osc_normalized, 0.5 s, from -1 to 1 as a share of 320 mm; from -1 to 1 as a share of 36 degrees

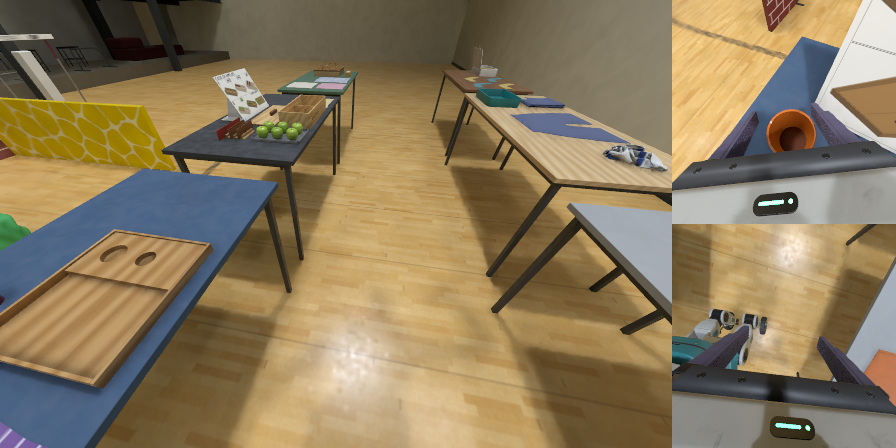R 286 -390 360, 0 0 -100, 0 -100 0, 128. L -148 876 56, -35 57 -74, 86 51 0, 98. Base. Camera 154 6 512, 75 5 -66, 7 -100 0

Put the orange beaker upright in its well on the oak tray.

[0.000, 0.000, 0.000, 0.000, 0.000, 0.000, -1.00, 0.055, -0.054, 0.005, 0.000, 0.000, 0.000, -0.54, 0.000, 0.000, 0.000]
